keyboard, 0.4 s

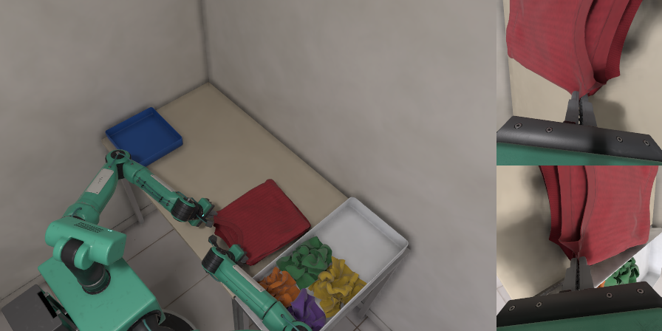R -19 1465 684, 47 79 39, 61 -61 51, 3. L -147 1464 884, 47 80 39, -61 61 -51, 3. Base. Camera 1543, 0 79 61, 100 0 0

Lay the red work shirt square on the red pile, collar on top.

R> a5 f6 s4 i2 l3 x1 L> a6 f6 s4 i2 l3 x1
